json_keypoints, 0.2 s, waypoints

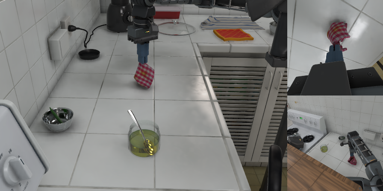R 758 -92 1025, 0 0 -100, -81 -58 0, 2. Camera 730 860 1432, 2 -86 -51, -100 -3 1
{"arm": {"points": [757.7, -92.8, 1145.3, 766.7, -86.0, 1025.3, 748.7, -99.0, 1025.2]}}

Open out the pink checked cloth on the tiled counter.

{"arm": {"points": [773.2, -86.7, 1137.5, 778.5, -81.8, 1017.3, 761.4, -93.0, 1017.8]}}
